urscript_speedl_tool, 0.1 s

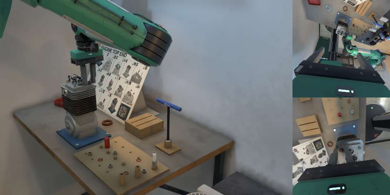R -220 382 1120, 0 100 0, -78 0 -63, 24. L -169 51 1317, -28 83 -48, 79 -9 -61, 110. Base. Camera 610, 0 38 93, 100 1 0

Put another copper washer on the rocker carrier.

speedl(in_tool([0.003, 0.001, -0.070, 0.00, -0.02, -0.04]), a=5) # right
rq_move(200) # right
speedl(in_tool([0.000, 0.000, 0.000, 0.00, 0.00, 0.00]), a=5) # left
rq_move(0) # left
set_base([0.000, 0.000, 0.00])
